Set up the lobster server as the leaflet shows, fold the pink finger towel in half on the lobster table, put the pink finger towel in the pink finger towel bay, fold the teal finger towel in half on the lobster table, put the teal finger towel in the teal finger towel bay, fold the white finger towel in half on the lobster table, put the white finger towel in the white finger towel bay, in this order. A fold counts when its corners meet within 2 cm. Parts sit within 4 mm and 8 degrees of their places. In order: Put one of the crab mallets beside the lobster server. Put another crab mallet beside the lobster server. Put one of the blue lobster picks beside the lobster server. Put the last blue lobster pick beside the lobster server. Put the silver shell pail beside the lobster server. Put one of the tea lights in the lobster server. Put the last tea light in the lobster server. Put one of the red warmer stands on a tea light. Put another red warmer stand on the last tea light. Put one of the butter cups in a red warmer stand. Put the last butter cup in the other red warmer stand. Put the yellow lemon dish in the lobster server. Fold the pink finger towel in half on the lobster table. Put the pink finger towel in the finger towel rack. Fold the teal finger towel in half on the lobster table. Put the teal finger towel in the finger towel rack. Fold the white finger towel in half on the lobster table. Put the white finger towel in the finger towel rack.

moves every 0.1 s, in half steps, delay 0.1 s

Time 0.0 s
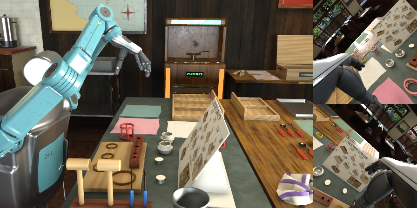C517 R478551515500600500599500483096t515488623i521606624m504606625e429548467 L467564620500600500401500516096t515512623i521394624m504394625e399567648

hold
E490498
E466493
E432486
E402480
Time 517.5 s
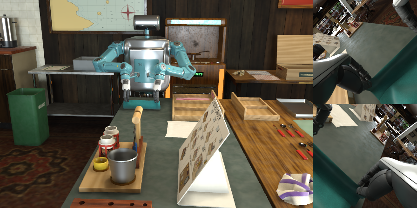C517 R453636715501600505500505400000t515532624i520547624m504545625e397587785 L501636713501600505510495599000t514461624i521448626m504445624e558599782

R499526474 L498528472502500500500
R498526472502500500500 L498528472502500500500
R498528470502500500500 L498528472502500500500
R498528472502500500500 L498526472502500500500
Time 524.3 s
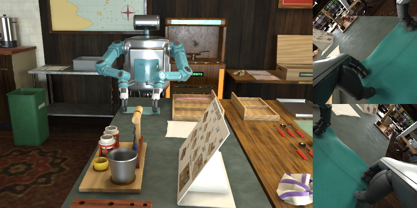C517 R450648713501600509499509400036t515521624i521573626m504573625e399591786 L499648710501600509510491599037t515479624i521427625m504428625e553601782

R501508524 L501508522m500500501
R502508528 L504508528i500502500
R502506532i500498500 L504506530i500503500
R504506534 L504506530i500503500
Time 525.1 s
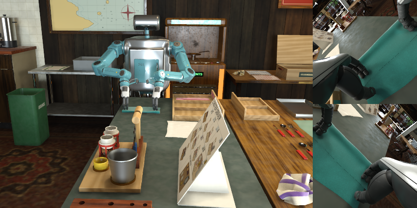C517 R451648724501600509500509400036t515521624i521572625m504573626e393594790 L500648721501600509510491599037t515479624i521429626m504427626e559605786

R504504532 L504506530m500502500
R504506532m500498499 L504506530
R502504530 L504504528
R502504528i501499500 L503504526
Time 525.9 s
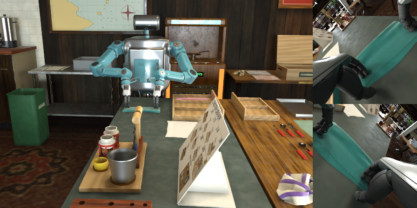C517 R452648734501600510499510400035t515521624i522572626m504572625e389596793 L501648730501600509510491599036t515479624i521428625m504428625e564608790

Ri499499499
hold
R500506504
Rm500500501
Lm499500501
Lm499499501
R500504504i500499501 L502506504
R500506508 L502506506
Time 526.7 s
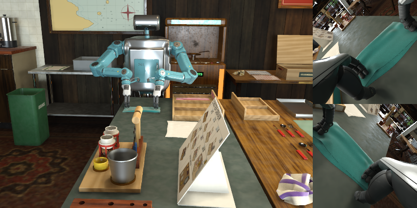C517 R452648735501600510500510400036t515521624i521572625m504573625e389596793 L501648730501600509510490599036t515479624i521427625m504428625e564608790

R501506512 L502506508
R501506514m500499500 L503506510i500501500
L504508508
Rm500499500 Li500502500
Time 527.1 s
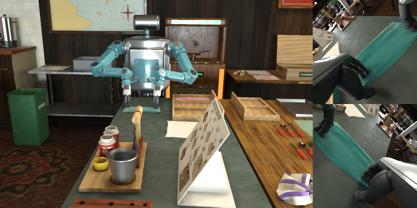C517 R452647736501600509499509400036t515521624i521574626m504573625e388596794 L501648732501600509510491599037t515479624i521427625m504427625e565608791

Ri500497499
hold
Ri500496499
R500506504
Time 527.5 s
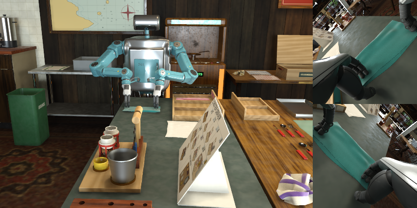C517 R452648736501600509499510400035t515521624i521571625m504572625e388596794 L501648732501600509510491599037t515479624i521428625m504427625e565608791

hold
Li499501500
R500504504i501500500 L502506504
R500496504 L502498504m499501500
R500486504 L502490502i500501500
R500472498i500501500 L500474498
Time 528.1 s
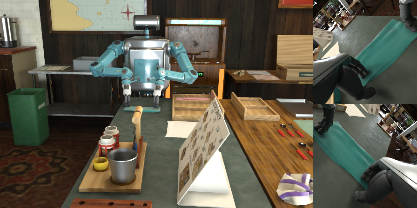C517 R452646737501599510500510401035t515521624i522571625m504572625e388596794 L501647732501599510510490599036t515479624i520428625m503428625e565608791

R500460492498498500500 L500460496498500500500i501500500m501500500
R499452486496498500500 L499450490496500500500i501499500
R501446480492500500500 L499446484494500498500
R501448476492500500500 L497448482492500500500
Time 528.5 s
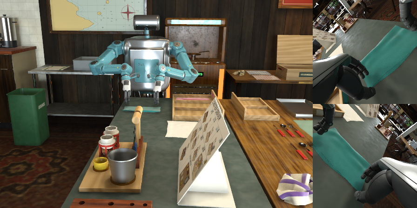C517 R452637734501600507500507400035t515521624i522572625m504572625e388592792 L501637730501600507510493599036t515479624i521428625m504428625e564605788

R499456478494500500500 L499454484492500500500
R499462482494500500500 L501462486494500500500
R499470486494500500500 L499470488494500500500
R499476488e500482494 L499478490
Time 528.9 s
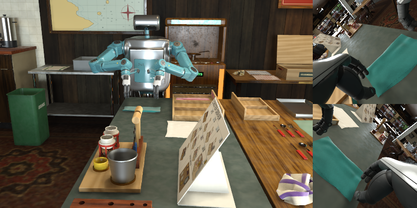C517 R452628730500600502500502400035t515521624i522572625m504572625e388588790 L501628727501600502510498599036t515479624i521428625m504428625e564602785

R500484492498500500500 L500484494
R500492496 L500492496498500500500
hold
hold
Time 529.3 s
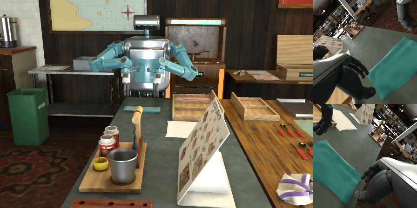C517 R452626729500600501500501400035t515521624i522572625m504572625e388586790 L501626726501600501510499599036t515479624i521428625m504428625e564601785

hold
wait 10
R500508502498500500500 L500508502
R500516504496500500500 L500516504496500500500
R500528508494500500500 L500526508494500500500
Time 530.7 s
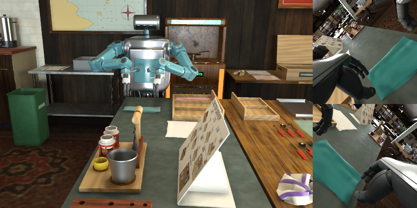C517 R452628729500600500500500400035t515521624i522572625m504572625e388588790 L501628726501600500510500599036t515479624i521428625m504428625e564602786

R501536510492500500500 L500534508492500500500
R501546514490500501500 L503546510492500500500
R503552516490500499500 L503554512490500501500e517524525
R503552514492500498500 L501552512490500501500e515522523
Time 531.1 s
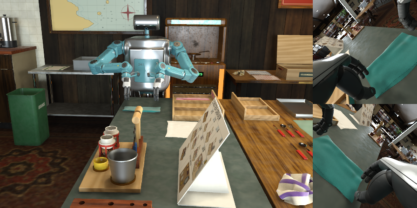C517 R452637732500600494500494400035t515521624i522572625m504572625e386593794 L501637728500600494510506599036t515479624i521428625m504428625e567606790

R503546510494500500500 L500544508492500500500e509518520
R500540506496500500500 L500538504
R502532502 L502532502
R500524500 L500524502
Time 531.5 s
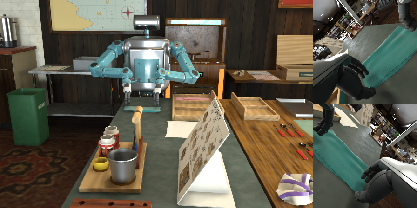C517 R452646733500600490500490400035t515521624i522572625m504572625e386598796 L501646729500600490510510599036t515479624i521428625m504428625e568610794

R502516500 L500516500
R500510500 L500510500
hold
hold
